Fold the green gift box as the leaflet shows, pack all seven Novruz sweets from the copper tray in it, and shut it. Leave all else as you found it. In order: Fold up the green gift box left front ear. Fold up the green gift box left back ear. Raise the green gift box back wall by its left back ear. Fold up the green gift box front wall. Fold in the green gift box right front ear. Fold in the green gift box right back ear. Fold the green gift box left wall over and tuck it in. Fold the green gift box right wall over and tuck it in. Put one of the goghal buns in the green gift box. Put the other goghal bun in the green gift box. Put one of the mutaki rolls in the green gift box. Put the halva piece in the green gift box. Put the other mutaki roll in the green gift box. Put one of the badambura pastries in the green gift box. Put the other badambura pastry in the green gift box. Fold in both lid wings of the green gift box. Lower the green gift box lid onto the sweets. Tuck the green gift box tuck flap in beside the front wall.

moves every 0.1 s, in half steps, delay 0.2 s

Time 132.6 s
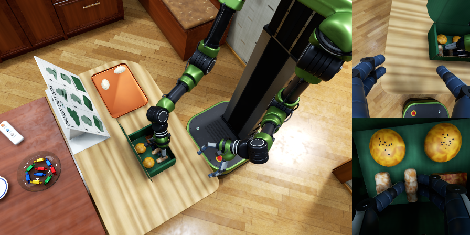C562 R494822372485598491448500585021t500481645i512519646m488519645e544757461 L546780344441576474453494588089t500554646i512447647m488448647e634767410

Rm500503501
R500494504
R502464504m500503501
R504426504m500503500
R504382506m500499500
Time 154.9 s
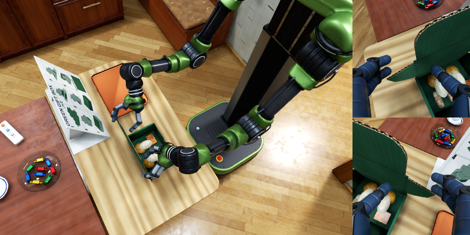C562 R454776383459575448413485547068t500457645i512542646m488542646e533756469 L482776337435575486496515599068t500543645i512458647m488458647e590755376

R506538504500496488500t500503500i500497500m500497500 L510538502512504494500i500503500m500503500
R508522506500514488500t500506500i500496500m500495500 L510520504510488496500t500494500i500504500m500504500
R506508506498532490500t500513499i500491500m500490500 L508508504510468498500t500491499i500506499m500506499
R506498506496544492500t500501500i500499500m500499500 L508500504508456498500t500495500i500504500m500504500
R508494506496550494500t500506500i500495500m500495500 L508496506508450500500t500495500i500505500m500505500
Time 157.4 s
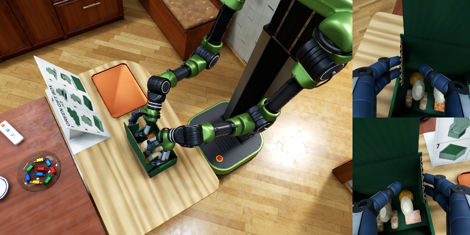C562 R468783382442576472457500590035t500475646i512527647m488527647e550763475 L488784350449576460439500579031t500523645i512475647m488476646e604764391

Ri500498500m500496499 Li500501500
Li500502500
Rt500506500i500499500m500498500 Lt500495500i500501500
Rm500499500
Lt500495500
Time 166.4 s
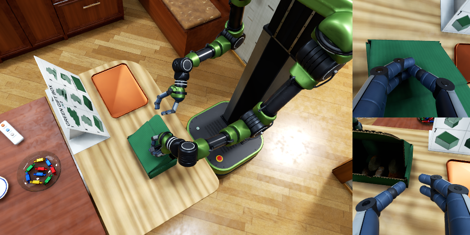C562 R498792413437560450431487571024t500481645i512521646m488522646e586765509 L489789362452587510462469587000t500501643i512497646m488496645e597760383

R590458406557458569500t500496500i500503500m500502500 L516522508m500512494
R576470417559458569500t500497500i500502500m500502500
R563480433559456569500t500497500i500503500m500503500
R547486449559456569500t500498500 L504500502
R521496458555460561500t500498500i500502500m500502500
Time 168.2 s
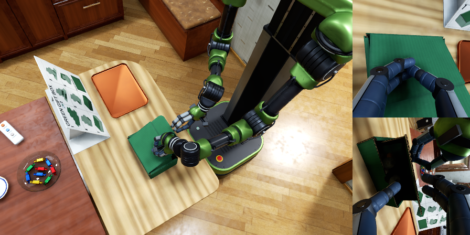C562 R515785385424539448462409488036t500473645i512526647m488526647e569767494 L492793363452587510462469587000t500500643i512498646m488497645e600761385

R480504490502498496500t500504500i500496500
Rt500504500i500495500m500496500
Rt500504500i500495500m500495500
Rt500504500i500495500m500495500
R502498500t500504500i500495500m500495500
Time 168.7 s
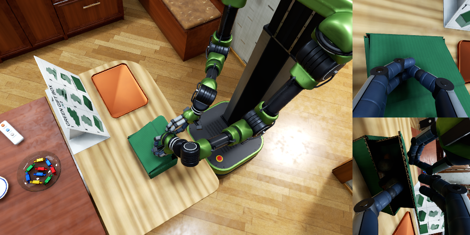C562 R509787381426542448459410486024t500479645i512520646m488520646e567767489 L492793363452587510462469587000t500500643i512498646m488497645e600761385

Rt500504500i500495500m500495500
Rt500504500i500495500m500495500
Rt500504500i500495500m500495500
Rt500504500i500495500m500495500
Rt500504500i500495500m500495500
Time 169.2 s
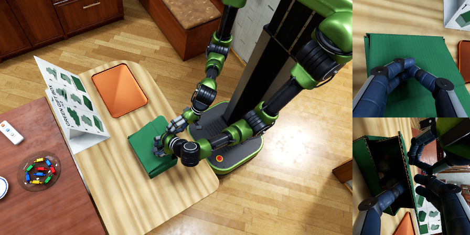C562 R509787381426542447459410486011t500485645i512513647m488513647e567767489 L492793363452587510462469587000t500500643i512498646m488497645e600761385

Rt500504500i500495500m500495500
Rt500504501i500496500m500495500
Rt500501500i500499499m500499499
Rt500507497i500494497m500493497
Rt500515492i500488494m500487494
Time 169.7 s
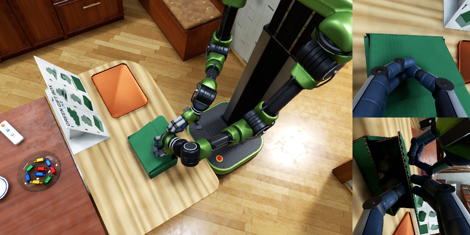C562 R509786381426542447459410486000t500490646i512506647m488508647e567767489 L492793363452587510462469587000t500500643i512498646m488497645e600761385

Rt500519489i500484492m500483492
hold
Rt500518490m500483492
hold
L500496502
L496480498500498500500
L492464494500496500500t500486492i500514493
L480468480t500493496i500507496m500505497
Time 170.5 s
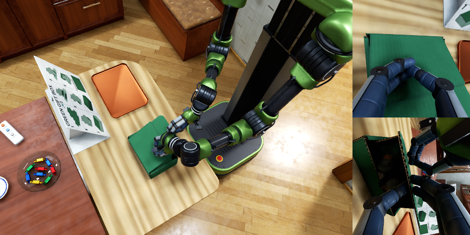C562 R509787381426542447459410485000t500492644i512505646m488507647e567767489 L492793363452587510462469587000t500500643i512498646m488497645e600761385

L467486469498498500500t500502500i500500499m500500499
L449506451496498500500t500518503i500485501m500487502
L439518439t500510503i500493501m500495502
L433526433496498500500t500516503i500486501m500488502
L435534437496498500500t500505501i500495501m500496501
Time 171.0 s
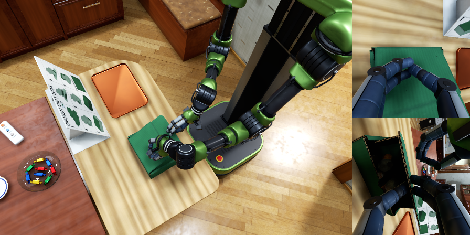C562 R509786381426542447459410486000t500492644i512505646m488507647e567767489 L485790357452587509460469586000t500508644i512492646m488491645e594759382

L443544453496498498500t500512500i500488500m500489500
L454558475496498496500t500517500i500483500m500483500
L454586511496500490500t500524500i500476500m500476500
L455606539496502488500t500524500i500475500m500475500
L473586547496502490500
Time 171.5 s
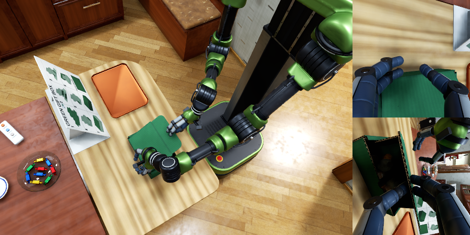C562 R509786381426542447459410485000t500492644i512505646m488507647e567767489 L473799347453588506459472587034t500527646i512475647m488476647e581750373

L499548536
L512516522
hold
hold
hold
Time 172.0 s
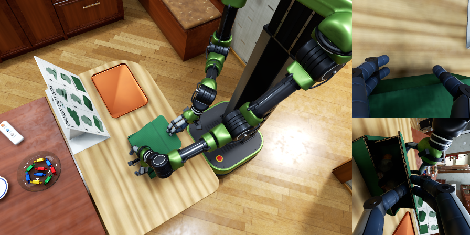C562 R509786381426542447459410485000t500492644i512505646m488507647e567767489 L469813353458591505458476588075t500547646i512454647m488455647e574746374

hold
R496498498490502514500 L502498502500500500500
R492496494481502530500
R488498490473504541500
R486500488471504545500t500517491m500482491
R482504484469504547500
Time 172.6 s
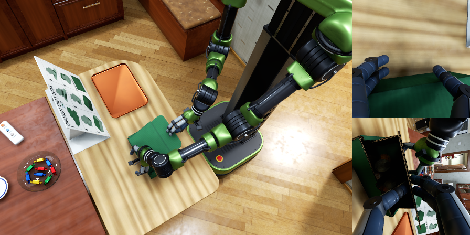C562 R508786381423535447465407490000t500492644i512505646m488507647e568767491 L469813353458591505459476588076t500547646i512454647m488454647e575746374

R476506480469504549500
R472508477469504547500t500515493i500483492m500480490
R467512473471504545500t500513495m500478489 L504504506m500502500
R467524473475504538500t500512494m500480491
R470536475483502528500 Lt500501499m500503500
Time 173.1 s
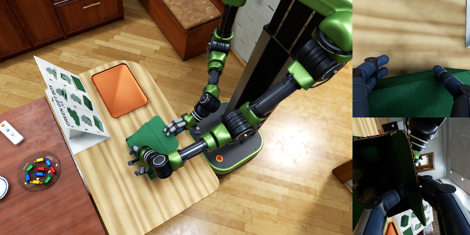C562 R504785379416495447498401511000t500497641i512508647m488511648e569767495 L469812353458590505460476588077t500547646i512454647m488452647e574745373

R470544475490500516500
R472540479 Lm500504500
R480528484t500514492i500480491m500480491
Rt500517491m500481492 Lt500501500
Lm500504500
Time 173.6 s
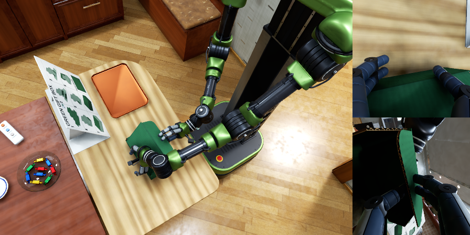C562 R498790374418472450518405524000t500494643i512510648m488512648e567767487 L469812353458591506460476588077t500547645i512454647m488453646e574745373

Rt500519489i500481492
hold
Lm500503501
R494506494t500520488m500482493 Lm500503501
R486506490502498496500
R482506488502496496500 Lt500501501m500504501
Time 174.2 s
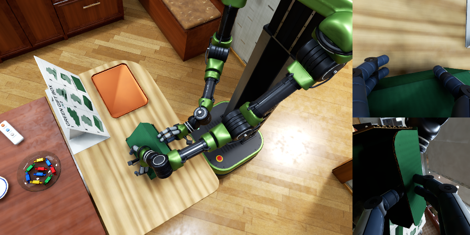C562 R497791373418471450519405524002t500492644i512511648m488512648e566767486 L469812353458591505460476588076t500547645i512454647m488454646e574745373

R484508490502494496500
R496502500506494492500
R512488512510494484500t500517491i500477490m500477490 Lt500501500
R522470522518496474500 Lm500502500
R526454526523494466500 Lt500496500i500503500m500504500
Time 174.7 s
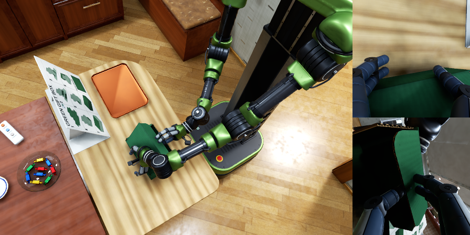C562 R496790372419471448518405524002t500493644i512511648m488513648e566767485 L469812353458591506460476588077t500547646i512454647m488454647e573745373

R524454520523494466500t500509496i500491496m500490496 Lt500491499i500507499m500506499
R520466512518494474500t500499500i500502500m500502500 Lt500489499i500508499m500507499
R512480504512496484500i500504501m500503501 Lt500493500i500504500m500504500
R506486500508498490500t500497500i500505500m500504500 Lt500499500i500499500m500501500
R518486512512498484500t500499500i500502500m500501500 Lt500504500m500498500
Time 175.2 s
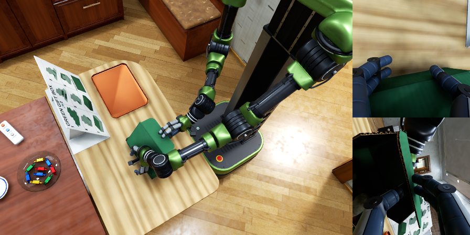C562 R500784376418495443498401512001t500493644i512510648m488512648e568767493 L469813353458591505459476588063t500539645i512460646m488459646e574745374

R545480531521496470500t500498501i500502500m500502500 Lt500505500i500497500m500498500
R555456539533494455500t500492501i500508500m500507500
R542422525541494447500t500491501i500507499m500505499 Lt500506500i500495500m500495500
R522416510537494453500i500505499 Lm500494500
R510440500523494470500t500496501
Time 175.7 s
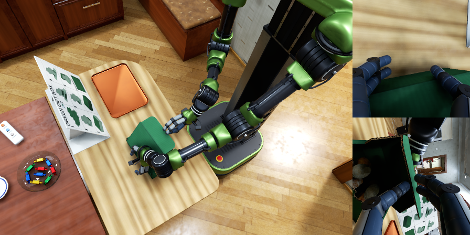C562 R506779380421520442478402497012t500487645i512515648m488517648e569767495 L469813354458591505459476588068t500543645i512458646m488458646e575746374

Rm500500499
Lm500499500
Lm500501500
Ri500499500
hold
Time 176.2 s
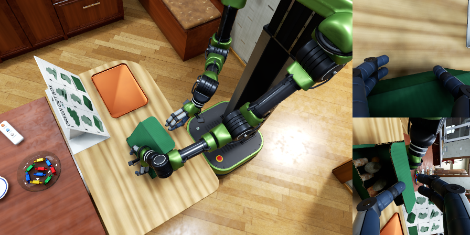C562 R508770380428540444462409483020t500481646i512519647m488518646e566767485 L469813353458591505458476588077t500547645i512454646m488452646e575746374

R500498500
R486502490504498496500
R459510473510496488500
R449520465514494482500
R459532473514494482500
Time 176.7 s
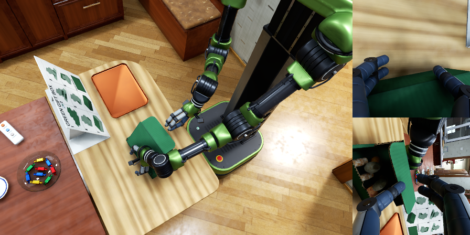C562 R507771380428542444461410482020t500481646i512518647m488518646e565766484 L469813354458591505458476588076t500547645i512454646m488453646e575746374

R486544490506496492500
R508556510496500506500
R520568520488502516500t500499500
R520574518482502524500
R510572508478502526500t500498500
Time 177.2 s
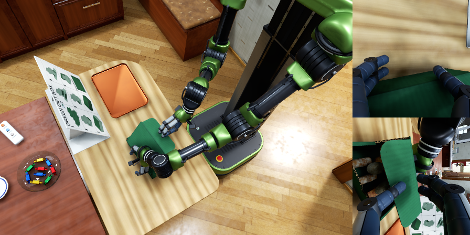C562 R502779376432549445456413477019t500482645i512518647m488518646e562765477 L469813353458591505458476588076t500547645i512454646m488453646e575746374

R496562496479502528500
R486546488479504528500t500496501 Lm500501500
R480530484480502526500
R482516484482502518500t500487501i500508499m500507500
R482502488484500506500t500485501
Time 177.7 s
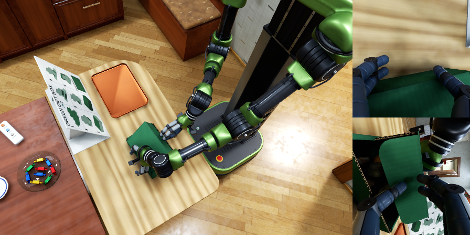C562 R502792376423526441474404491018t500483644i512518647m488518646e567767489 L469813354458591505458476588076t500547645i512454646m488453646e575746374

R484490492486500496500t500484501i500508500m500507500
R484478496488500492500t500482500i500511500m500511500
R488478500492500492500t500484500m500511501 Lm500501501
R492482502m500511500
Rm500505500
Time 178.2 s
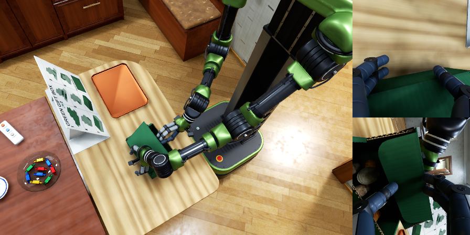C562 R499791374423518439476403501046t500465645i512529647m488528646e567767490 L469813353458591505458476588076t500547645i512454646m488454646e575746374

R500496500t500497500m500501500
R500498500498500500500t500500501m500498500
Rt500502500
Rt500504501 Lt500501501m500502500
Rt500506500
Rt500506500
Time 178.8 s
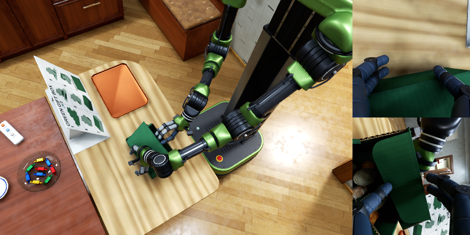C562 R498790374423519439475403502059t500458645i512533646m488534647e567767490 L469813353458591505458476588076t500547645i512454646m488454647e575746374

Rt500505500
Rt500504500
Rt500503500 Lt500500499
Rt500503500 Lm500500499
R500498500502500498500
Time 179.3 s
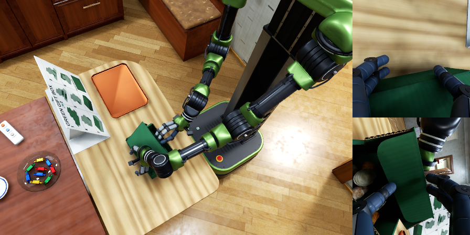C562 R498790374423518439475403503051t500465645i512533646m488533647e567767490 L469813353458591505458476588076t500548646i512454646m488455647e575746374

R494498498510500490500
R490496494518500478500
R486496490523500470500t500499501
R486496490525500466500 Lm500499500
R488502492519496458500t500498501
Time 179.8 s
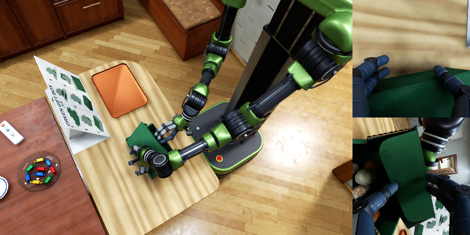C562 R497790374424525440470405498048t500468645i512533646m488533647e566767487 L469813354458591505458476588076t500547645i512454646m488455646e575746374

R486508496513494450500t500498500m500493500
R482514500507494444500t500502499m500497500
R480520504505494442500t500508498i500494500m500491500 Lm500499500
R478528506505494440500i500492500 Lm500499501
R478534506503494440500 Lt500501500
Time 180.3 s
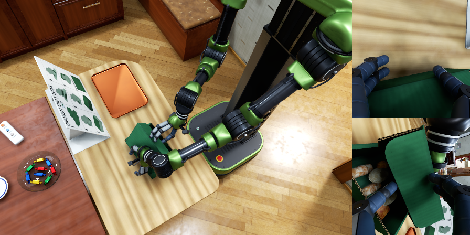C562 R496788372437551442445417488058t500467646i512537646m488548646e560765477 L469812353458590505458476588076t500547645i512454646m488454646e574745373

R480538510493494450500i500492500m500483501
R484544514479496464500t500502500i500492500
R490546518468498475500t500503500m500483503 Lt500503499
R494544520462500481500t500504499i500497500m500485503 Lt500505499
R498546518456496487500t500504499i500498500m500489504 Lt500507499
